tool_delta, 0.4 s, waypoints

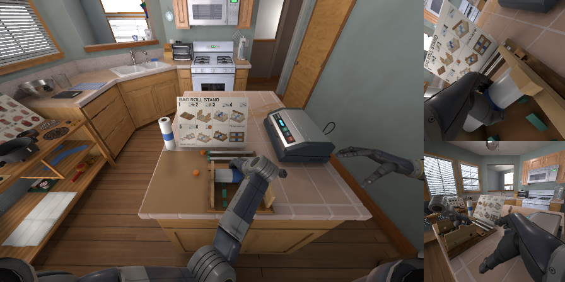R 496 410 311, -77 64 -2, -36 -41 84, 96, tips 15 -12 123, 20 103 125, 4 106 125, -13 106 122, -29 104 102. L 123 555 382, -25 97 0, -2 0 -100, 51, tips 16 -12 124, 21 -77 125, 4 -78 125, -12 -80 122, -28 -77 109. Base. Head 0 41. Camera 1532, 0 66 75, 100 0 0

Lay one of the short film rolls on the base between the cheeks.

R500500500501499499500t500501500i500503499m500500500r500500500l500500500 L503500505501506500486t500478496i500512498m499507499r500503500l500500500 B500500500 E500500
